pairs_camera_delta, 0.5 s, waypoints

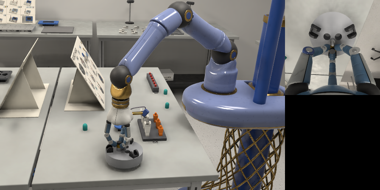R -83 171 1195, -5 92 39, -30 36 -88, 14, tips 0 -15 145, 12 7 145, -13 7 146. Base. Camera 1526, 4 -92 -39

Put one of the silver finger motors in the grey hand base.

position x=-1 y=+13 z=+5 grip=-14 thumb thumb_x=+0 thumb_y=+14 thumb_z=-7 index index_x=-15 index_y=-9 index_z=-9 middle middle_x=+18 middle_y=-10 middle_z=-11
